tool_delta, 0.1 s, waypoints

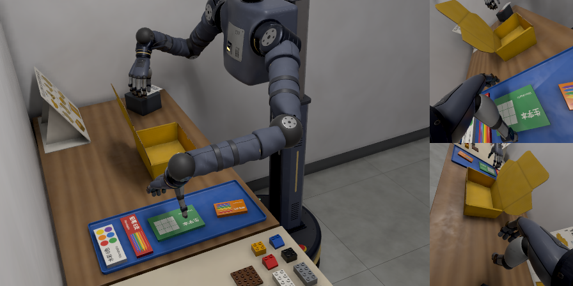R -313 779 1698, 0 100 0, -20 0 -98, 40, tips 15 19 124, 21 74 126, 4 74 126, -12 75 121, -27 77 109. L -166 855 1077, -1 100 2, 57 2 -82, 96, tips 15 21 118, 21 -114 120, 4 -114 121, -12 -115 117, -28 -112 96. Base. Camera 1733, -3 52 85, 100 5 0

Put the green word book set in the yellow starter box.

R500500500499500500501t500500500m500501500r500500500l500500500 L500511519500500520500t500500500i500499500m500500500r500500500l500500500 B500500500
